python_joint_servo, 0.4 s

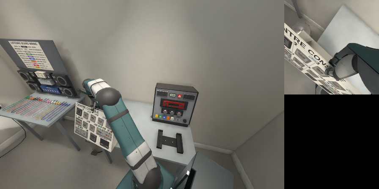R joints 9 38 71 71 63, 643 -58 255, -18 57 -80, 24 -76 -60, 0, tips 15 41 124, 20 54 125, 4 54 126. Torso joints 600. Base. Head -50 36. Camera -3 106 808, 52 -62 -58, -77 -64 0
arm.servo_j([0.162, 0.660, 1.236, 1.245, 1.102])
arm.gripper.move(0.000)
arm.move_thumb(0.015, 0.041, 0.124)
arm.move_index(0.020, 0.054, 0.125)
arm.move_middle(0.004, 0.054, 0.126)
torso.move(0.600)
base.move(0.000, 0.000, 0.000)
head.move(-0.872, 0.622)

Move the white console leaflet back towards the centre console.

arm.servo_j([0.143, 0.615, 1.209, 1.317, 1.120])
arm.move_thumb(0.019, 0.069, 0.109)
arm.move_index(0.020, 0.035, 0.116)
arm.move_middle(0.005, 0.040, 0.119)
head.move(-0.874, 0.622)
